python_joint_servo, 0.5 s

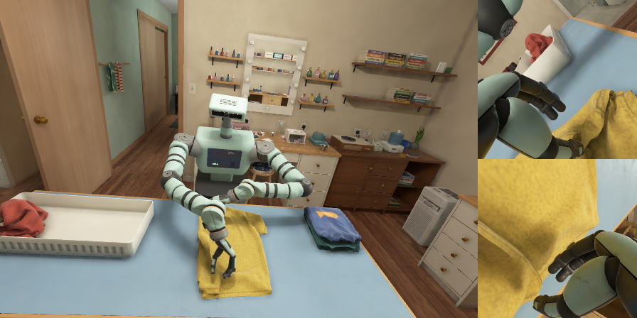R joints 89 22 -56 55 80 -70 -36, 718 -10 855, 58 -32 -75, 6 94 -34, 28, tips 12 19 105, 18 60 105, 3 60 105. L joints 75 50 -66 123 86 -44 13, 396 -44 859, 0 -30 -95, -7 95 -30, 37, tips 12 -15 105, 18 -64 105, 4 -64 106. Torso joints 159. Base. Camera 1228 -58 1514, -91 12 -41, 8 99 11
right.servo_j([1.559, 0.390, -0.985, 0.952, 1.397, -1.224, -0.624])
right.gripper.move(0.028)
right.move_thumb(0.012, 0.019, 0.105)
right.move_index(0.018, 0.060, 0.105)
right.move_middle(0.003, 0.060, 0.105)
left.servo_j([1.317, 0.865, -1.159, 2.142, 1.500, -0.763, 0.224])
left.gripper.move(0.037)
left.move_thumb(0.012, -0.015, 0.105)
left.move_index(0.018, -0.064, 0.105)
left.move_middle(0.004, -0.064, 0.106)
torso.move(0.159)
base.move(0.000, 0.000, 0.000)

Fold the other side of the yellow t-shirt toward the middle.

right.servo_j([1.569, 0.522, -0.956, 1.217, 1.453, -1.383, -0.293])
right.gripper.move(0.030)
right.move_thumb(0.012, 0.018, 0.105)
right.move_index(0.018, 0.061, 0.105)
right.move_middle(0.003, 0.061, 0.105)
left.servo_j([1.466, 0.975, -1.141, 2.218, 1.588, -0.887, 0.452])
left.move_thumb(0.013, -0.014, 0.105)
